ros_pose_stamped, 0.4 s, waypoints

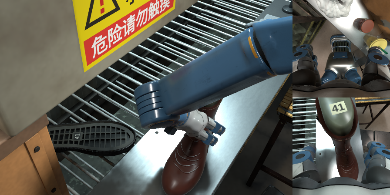R 95 -576 146, -52 -44 -74, -61 79 -4, 110, tips 0 -67 116, 15 65 118, -15 65 118. L 516 -31 329, 0 0 -100, 0 -100 0, 115, tips 0 72 116, 15 -71 117, -15 -71 117. Camera 283 -133 682, -11 -70 -71, -99 14 2
right_pose: {position: {x: 0.0950, y: -0.5764, z: 0.1463}, orientation: {x: 0.296, y: -0.884, z: 0.134, w: 0.337}}
right_gripper: {position: 0.1103}
right_thumb: {thumb_x: 0.0000, thumb_y: -0.0674, thumb_z: 0.1160}
right_index: {index_x: 0.0150, index_y: 0.0655, index_z: 0.1176}
right_middle: {middle_x: -0.0150, middle_y: 0.0655, middle_z: 0.1176}
left_pose: {position: {x: 0.5158, y: -0.0310, z: 0.3287}, orientation: {x: 1.000, y: 0.000, z: 0.000, w: 0.000}}
left_gripper: {position: 0.1146}
left_thumb: {thumb_x: 0.0000, thumb_y: 0.0720, thumb_z: 0.1156}
left_index: {index_x: 0.0152, index_y: -0.0707, index_z: 0.1173}
left_middle: {middle_x: -0.0152, middle_y: -0.0707, middle_z: 0.1173}

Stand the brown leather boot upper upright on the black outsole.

right_pose: {position: {x: 0.0930, y: -0.5794, z: 0.1365}, orientation: {x: 0.286, y: -0.822, z: 0.162, w: 0.466}}
right_gripper: {position: 0.1099}
right_thumb: {thumb_x: 0.0000, thumb_y: -0.0670, thumb_z: 0.1157}
right_index: {index_x: 0.0150, index_y: 0.0663, index_z: 0.1176}
right_middle: {middle_x: -0.0150, middle_y: 0.0663, middle_z: 0.1176}
left_pose: {position: {x: 0.5155, y: -0.0315, z: 0.3290}, orientation: {x: 1.000, y: 0.000, z: 0.000, w: 0.000}}
